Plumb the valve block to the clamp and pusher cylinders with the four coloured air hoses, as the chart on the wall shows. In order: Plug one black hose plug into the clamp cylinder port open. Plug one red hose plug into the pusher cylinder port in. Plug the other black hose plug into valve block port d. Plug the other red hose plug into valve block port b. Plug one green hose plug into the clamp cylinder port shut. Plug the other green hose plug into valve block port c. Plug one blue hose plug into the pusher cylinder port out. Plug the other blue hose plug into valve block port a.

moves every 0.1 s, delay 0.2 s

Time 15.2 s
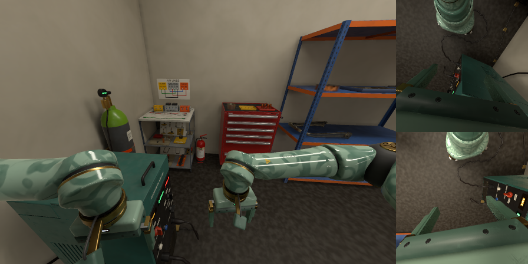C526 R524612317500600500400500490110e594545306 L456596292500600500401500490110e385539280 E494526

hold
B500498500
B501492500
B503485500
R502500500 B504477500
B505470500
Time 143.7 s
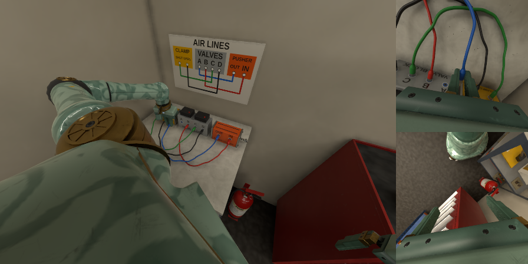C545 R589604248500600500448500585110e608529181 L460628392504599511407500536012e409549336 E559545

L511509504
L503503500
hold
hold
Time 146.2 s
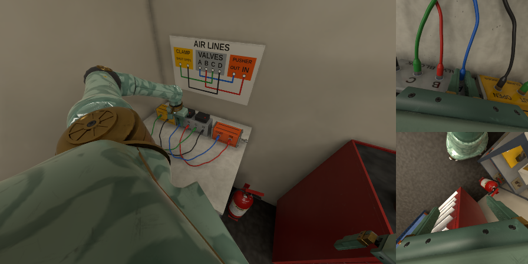C545 R589605248500600500448500585110e608530182 L471635402504600509411500546012e426546351 E559545

hold
hold
hold
L501501499
L499500497
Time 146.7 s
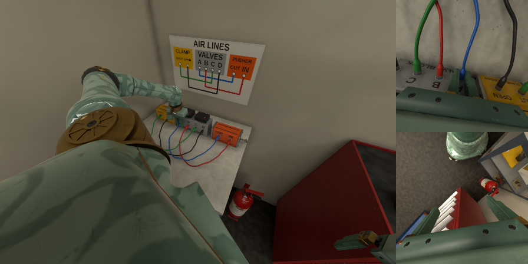C545 R589605248500600500448500585110e608530181 L471635401505599510411500546012e425546349 E559545

hold
hold
hold
L500500497499500500520
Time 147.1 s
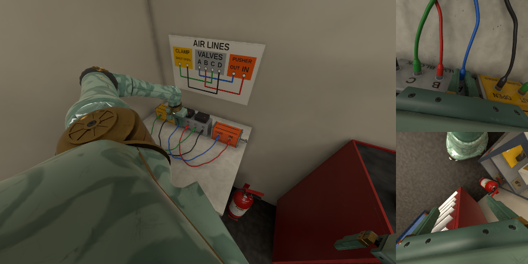C545 R589605248500600500448500585110e608530181 L471635401505599511411500546012e424546348 E559545

L500501498
L500500499
L500497499
L497485495
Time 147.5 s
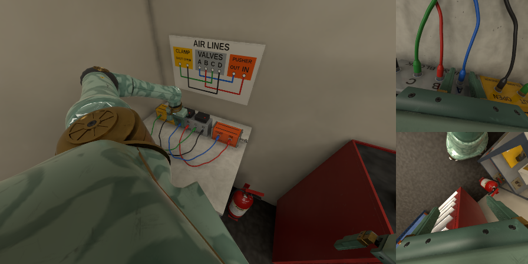C545 R589605248500600500448500585110e608530181 L471635401505599510411500546032e424546349 E559545

L493471488500500500506
L487460476
L482455466500500500508
L479455460
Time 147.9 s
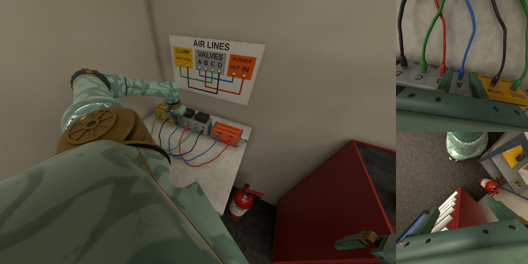C545 R589605248500600500448500585110e608530181 L469627397506599510411500546038e419547345 E559545

L479459459500500500504
L482469465
L486479474e484498476
L492489486
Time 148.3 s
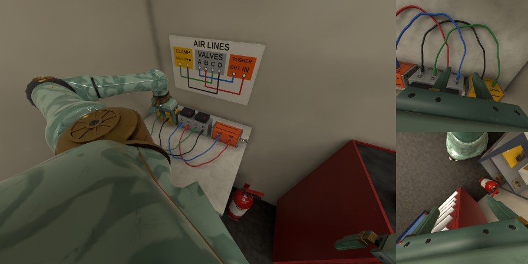C545 R589605248500600500448500585110e608530181 L461609381506599512411500546050e404546330 E559545

hold
hold
hold
hold
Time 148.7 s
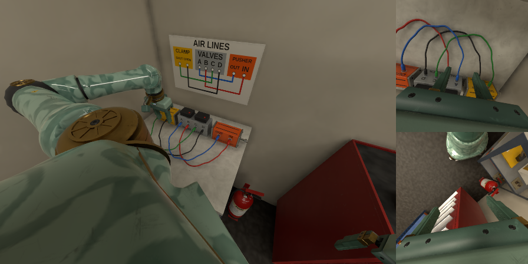C545 R589604248500600500448500585110e608530181 L458605376506599511411500546050e400545323 E559545

L500499499
hold
hold
hold
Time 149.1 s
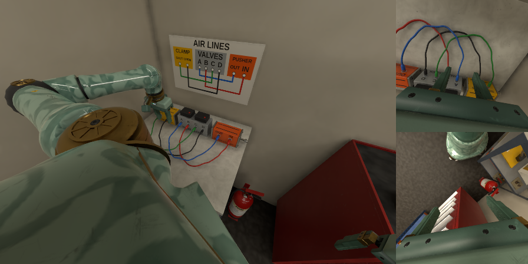C545 R589604248500600500448500585110e608530181 L458605376506599511411500546050e400545323 E559545

hold
hold
hold
hold
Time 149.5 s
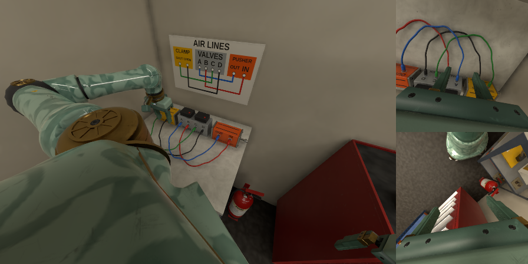C545 R589604248500600500448500585110e608530181 L458605376506599510411500546050e400545323 E559545

done
